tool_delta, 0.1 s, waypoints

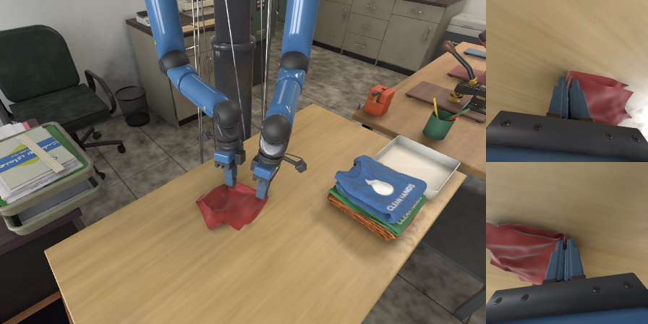R -35 624 614, 2 99 -16, 45 13 88, 4. L 60 627 566, -12 99 -8, -43 -13 -89, 7. Base. Camera 650, 0 66 75, 100 0 0

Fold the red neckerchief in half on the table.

R500511500499500500511 L500490499501500500510 B500500499
